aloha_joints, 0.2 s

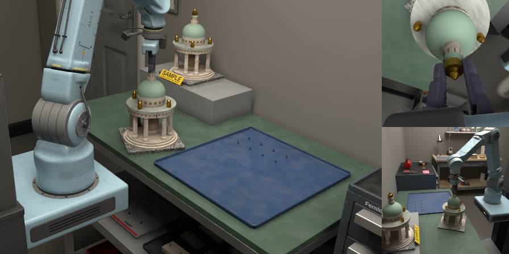R joints -29 18 -7 107 -14 64 50, 471 181 265, 0 0 -100, -72 -70 0, 20. Torso joints 529. Camera -429 -1001 729, 61 67 -42, 75 -66 5
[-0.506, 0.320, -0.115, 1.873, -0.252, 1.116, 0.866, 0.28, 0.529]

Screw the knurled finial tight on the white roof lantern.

[-0.571, 0.325, -0.211, 1.875, -0.208, 1.112, 1.282, 0.16, 0.529]
